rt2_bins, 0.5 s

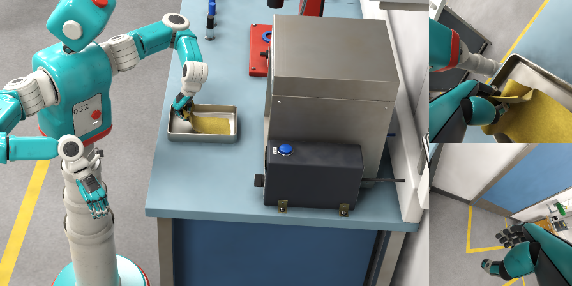R 359 -158 1000, 0 0 -100, 100 0 0, 34, tips 10 9 82, 14 52 83, 3 53 83, -8 53 80, -18 55 72. L 167 278 931, 25 27 -93, 63 68 37, 0, tips 10 -31 80, 15 -38 83, 3 -37 82, -8 -32 81, -18 -33 72. Camera 1360 -719 2215, -55 51 -67, 67 75 2

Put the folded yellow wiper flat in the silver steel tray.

0 128 128 128 128 128 128 118 128 128 128 128 128 128 128 128 128 128 128 128 128 128 128 119 118 113 113 141 128 254 128 128 128 128 128 128 128 128 128 128 128 128 128 128 128
